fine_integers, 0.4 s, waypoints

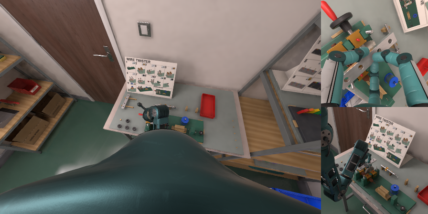R 429 67 156, 54 -7 -84, 30 -91 27, 13, tips 0 -20 152, 4 2 144, -17 10 152. Base. Camera 96 5 817, 50 3 -87, 7 -100 0
42872,6686,15575,27931,5589,7920,1323,0,-2036,15197,384,222,14447,-1728,998,15189,0,0,0

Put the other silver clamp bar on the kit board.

45583,11082,15522,27950,5609,7960,0,0,-727,14582,306,234,14501,-184,51,14341,-5,-7,-2
